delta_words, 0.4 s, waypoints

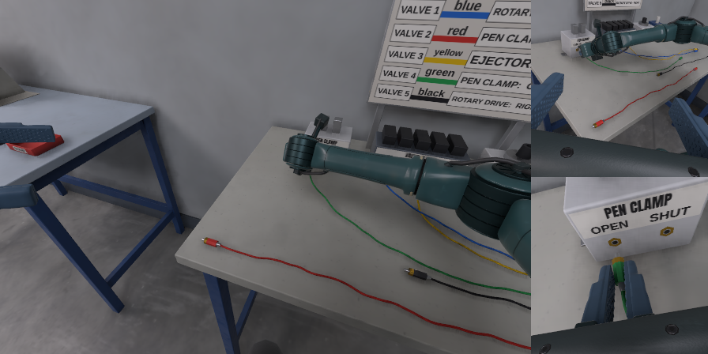R 129 380 570, 27 58 77, 94 -1 -33, 12. L -255 149 220, 87 23 44, 44 6 -90, 110. Base. Head 0 38. Camera 1280, 0 62 79, 100 0 0

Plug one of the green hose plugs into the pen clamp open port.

R right 1 down 1 away 7 close 12 L right 0 B500500500
